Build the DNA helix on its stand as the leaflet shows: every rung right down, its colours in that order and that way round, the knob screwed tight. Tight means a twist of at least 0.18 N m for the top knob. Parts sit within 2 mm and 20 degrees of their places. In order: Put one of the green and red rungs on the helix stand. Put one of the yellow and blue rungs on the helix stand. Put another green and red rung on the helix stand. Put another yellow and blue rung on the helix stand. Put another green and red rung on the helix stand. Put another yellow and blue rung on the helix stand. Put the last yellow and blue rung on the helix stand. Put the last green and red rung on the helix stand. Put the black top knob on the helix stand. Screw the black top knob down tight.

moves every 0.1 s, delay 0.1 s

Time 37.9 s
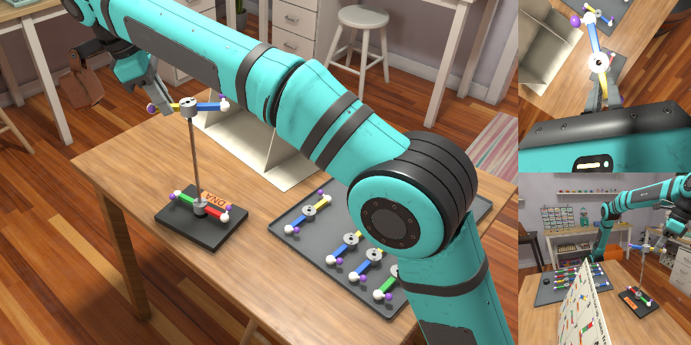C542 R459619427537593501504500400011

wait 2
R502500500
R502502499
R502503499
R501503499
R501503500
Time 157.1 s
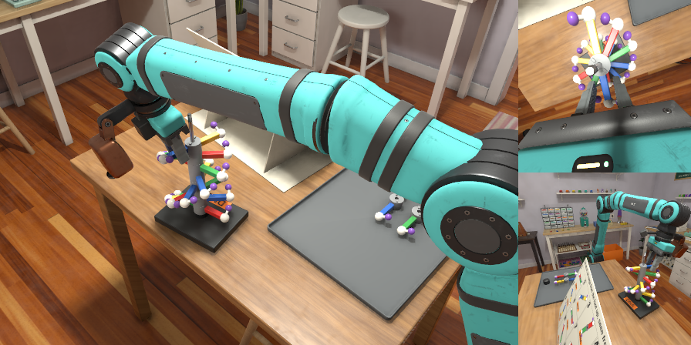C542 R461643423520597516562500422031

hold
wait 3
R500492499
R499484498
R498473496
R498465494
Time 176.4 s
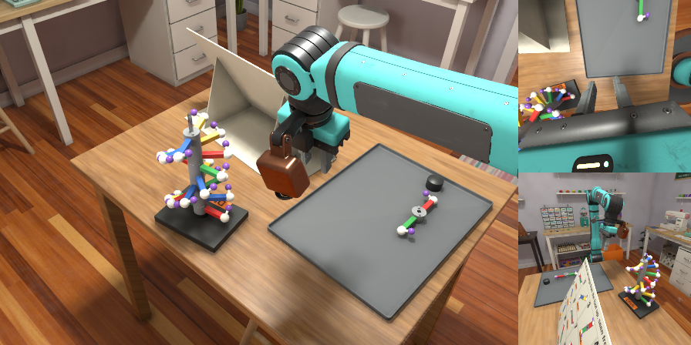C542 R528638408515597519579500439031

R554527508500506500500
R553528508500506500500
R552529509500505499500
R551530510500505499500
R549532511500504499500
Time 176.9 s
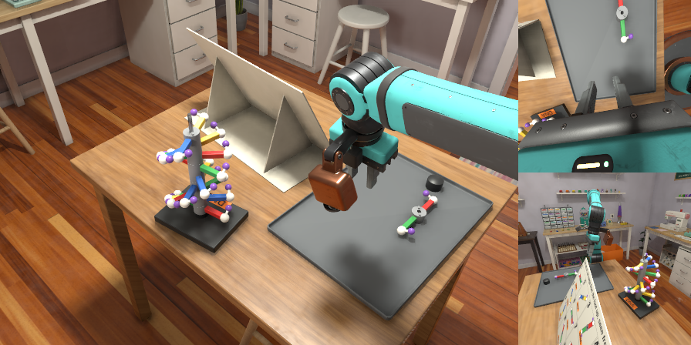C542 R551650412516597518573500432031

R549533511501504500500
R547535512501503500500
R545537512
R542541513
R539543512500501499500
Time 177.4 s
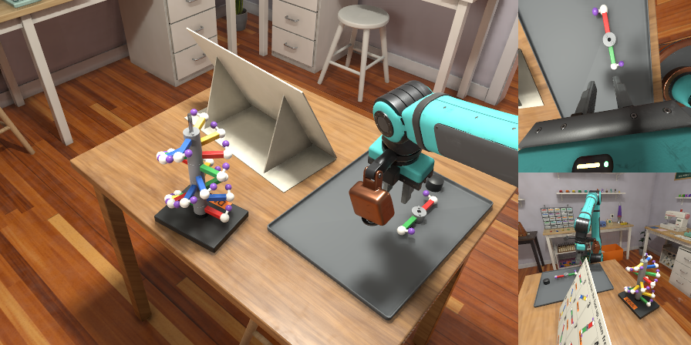C542 R572666417517597517570500429031

R531541510
R523537507
R513530504
R507524502
R502520500
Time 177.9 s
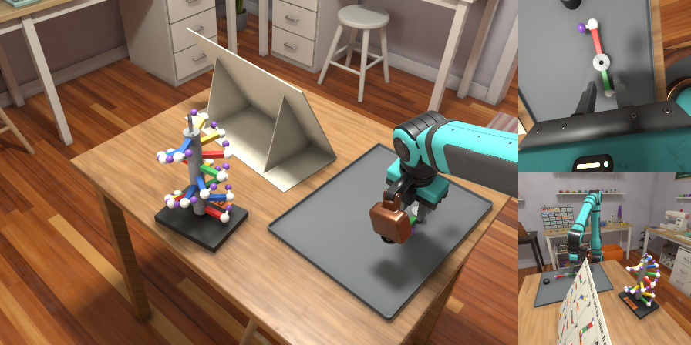C542 R583682421518597517570500428031

R501518500
R500516499
R500513499
R500509499
R500506499
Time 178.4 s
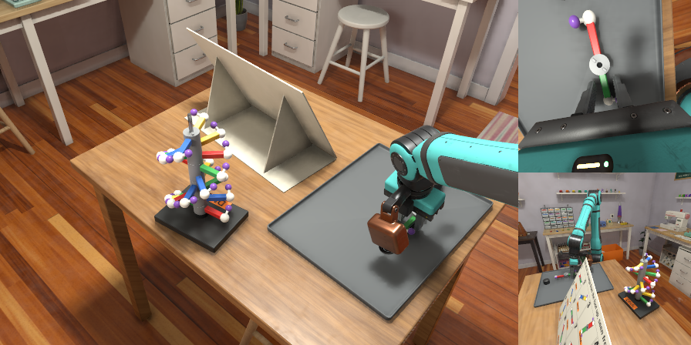C542 R583690421518597517570500428031

hold
hold
hold
R500499499500500500469
hold
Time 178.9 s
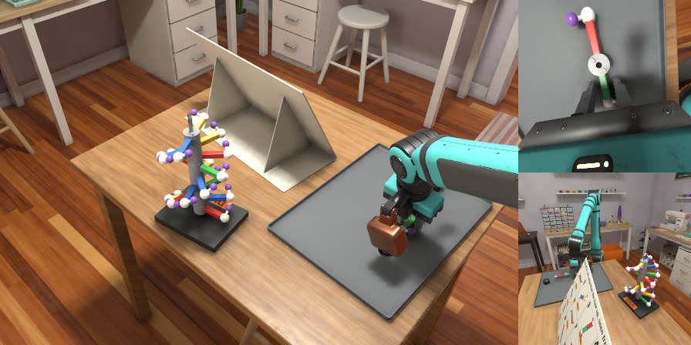C542 R583691421518597517570500428029

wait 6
R500499499
R499499499
hold
hold
hold
R500494499
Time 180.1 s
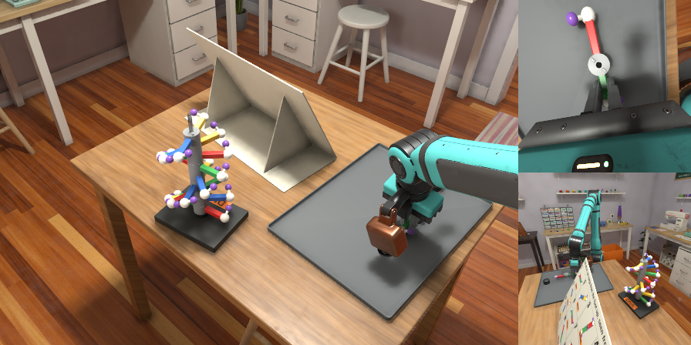C542 R583691421518597517570500428011

R500488498
R498479498
R496472497
R492464496
R488459493
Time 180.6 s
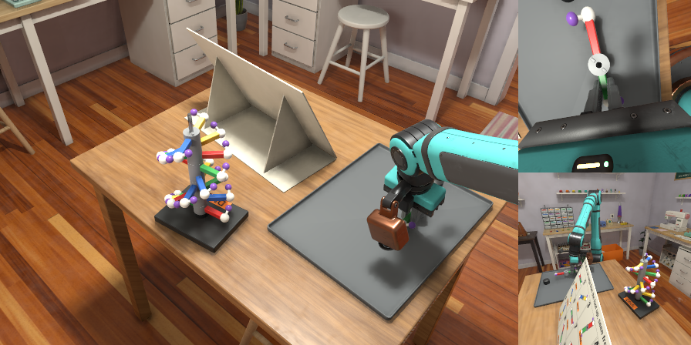C542 R582684420518597517570500428011

R482453490
R476449488500501500500
R469447487500503500500
R465448488500506501500
R460450489500508501500
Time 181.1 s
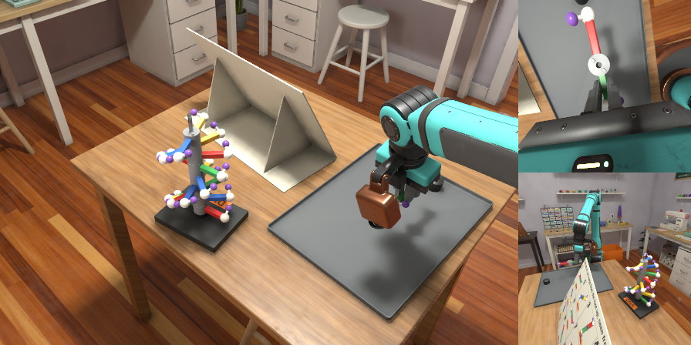C542 R572664416518597517568500427011

R458452491500510501500
R455456492500512500500
R453458493500514500500
R451461494500516500500
R449462495500518500500
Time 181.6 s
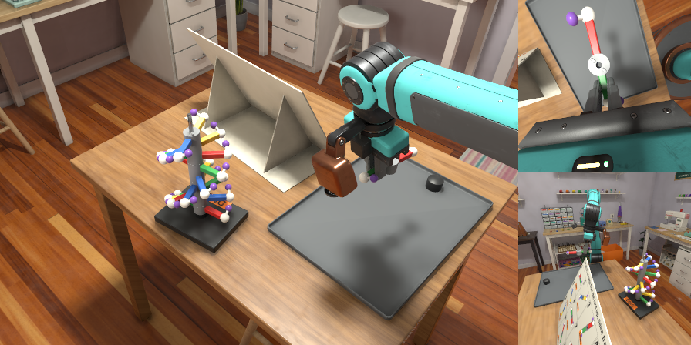C542 R554645413521597514555500417011

R447465497500520500500
R446467498500521500500
R446470500500522501500
R447472502500522501500
R449475505500523501500
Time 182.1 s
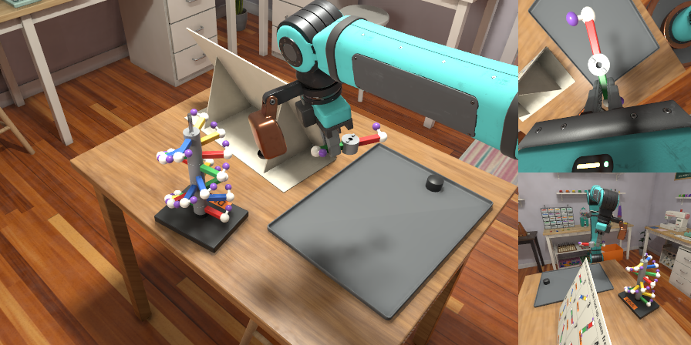C542 R531630412524597507528500404011

R451478506500523500500
R453480507499523500500
R456482508500523500500
R457484509500523500500
R459485509500523500500
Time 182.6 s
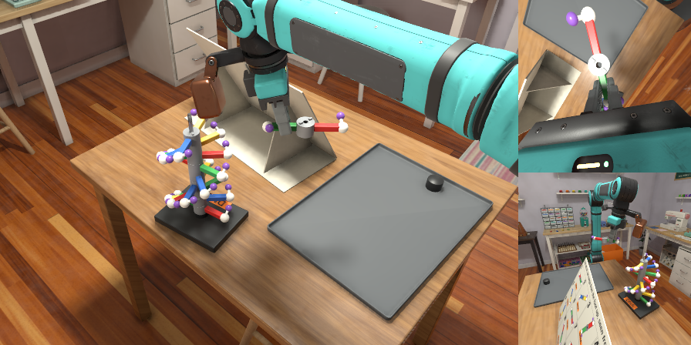C542 R510621415525597499494500400011

R461487510500522500500
R463489511500522500500
R465490512500522500500
R466491512500523501500
R467492512500523501500
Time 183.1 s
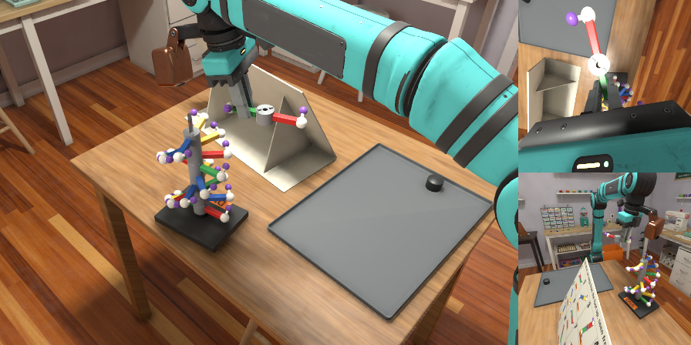C542 R493616420523597491461500408011

R469494513500522500500
R471495513500522500500
R472496513500522500500
R473497513500523500500
R474498513500523500500
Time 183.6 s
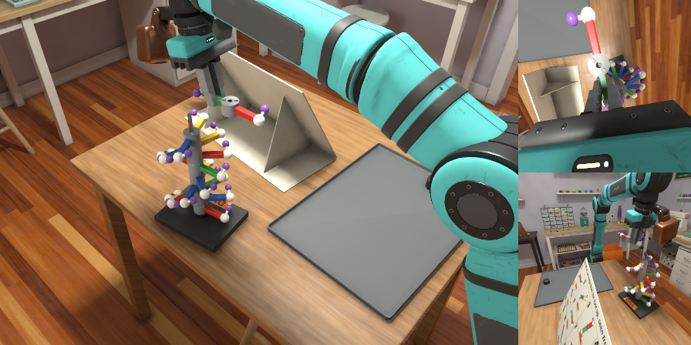C542 R481615425519597484435500424011

R475500513500522500500
R477501513500522500500
R480502512500520501500
R484503511500519501500
R486505510500515501500
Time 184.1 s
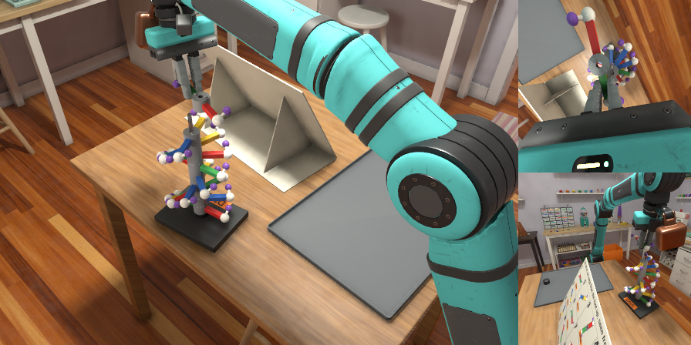C542 R469615432512597479412500452011

R489507508500513500500
R491509506
R495509503500504500500
R498507501
R500504500
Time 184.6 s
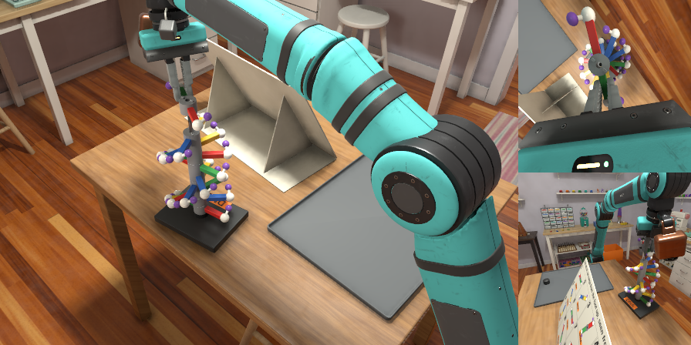C542 R464619435509597477406500465011

hold
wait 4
R502498500
R503498500
hold
hold
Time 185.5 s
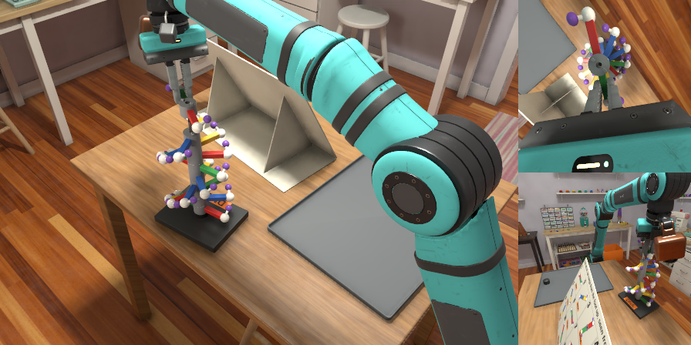C542 R464620435509597477406500465011

hold
R502499500
R503500501
R503502501
R502503500
R502505500
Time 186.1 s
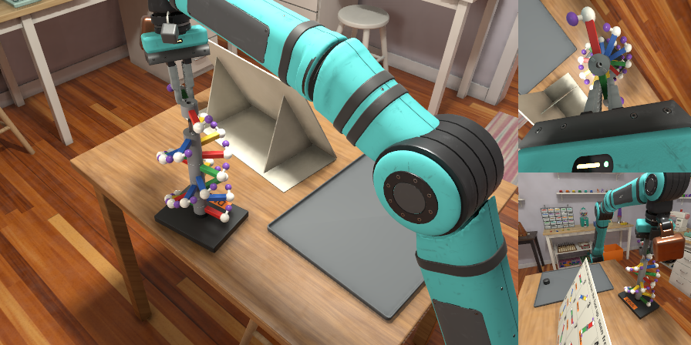C542 R465620435508597477406500465011

R502508500
R502507500
R502506500
R502503500
hold
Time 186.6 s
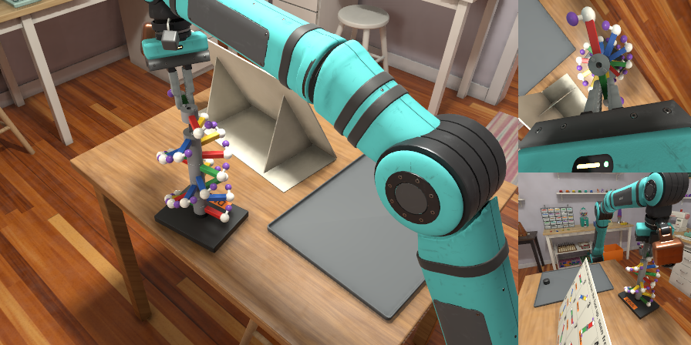C542 R465623435508597477406500465011

R502500500
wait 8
R502500500
R502501500
R502502500
R502502500
R502503500
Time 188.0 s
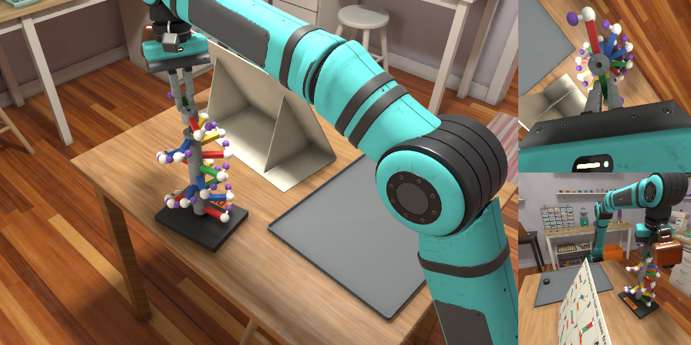C542 R465624435508597477406500465011

R502503500
R502503500
hold
hold
R501499500
R501497500
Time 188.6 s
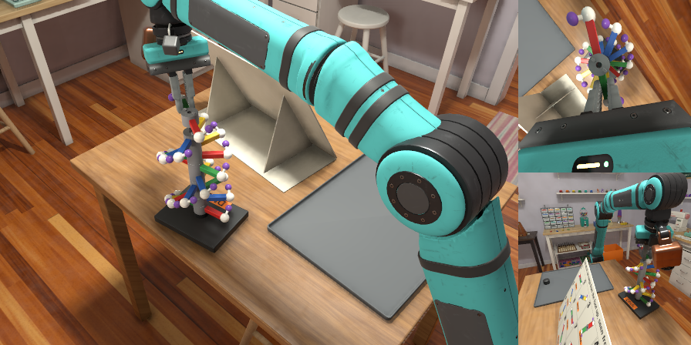C542 R465625435508597477406500465011

hold
hold
R502499500
R502501500
R502502500
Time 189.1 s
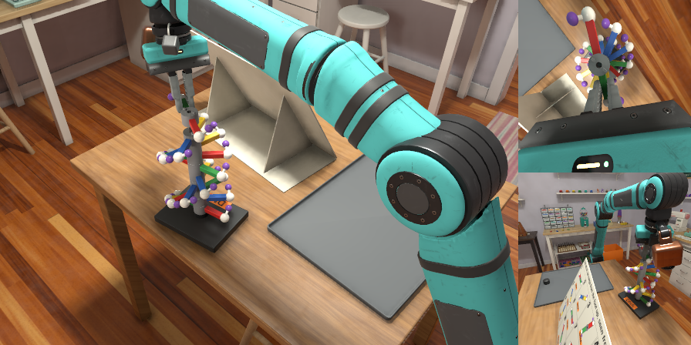C542 R465625435509597477406500465011

R502502500
hold
hold
R501499500
R501497500
hold
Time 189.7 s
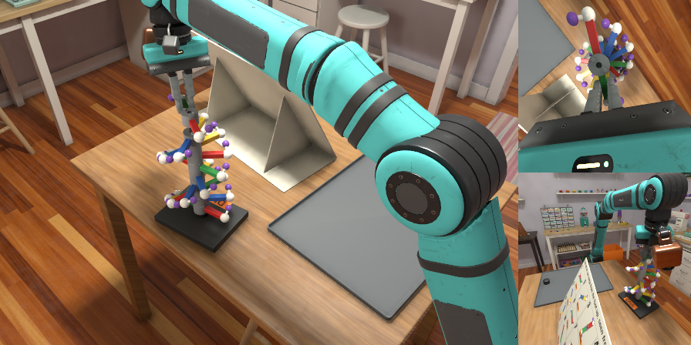C542 R465625435509597477406500465011

hold
R501499500
R501500500
R501502500
R501502500
hold
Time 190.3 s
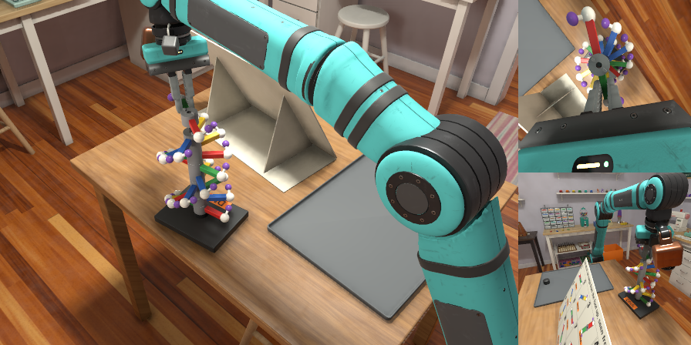C542 R464625435509597477406500465011

hold
R502499499
R502497499
R502495499
hold
